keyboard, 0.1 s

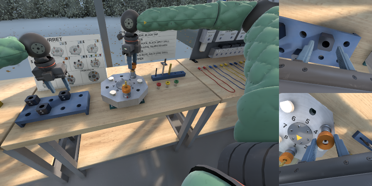R -38 302 590, 0 100 0, 47 0 88, 42. L -387 356 439, 0 100 0, 96 0 26, 58. Base. Camera 458, 0 66 76, 100 0 0

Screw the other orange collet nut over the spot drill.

R> f2 s1 x10
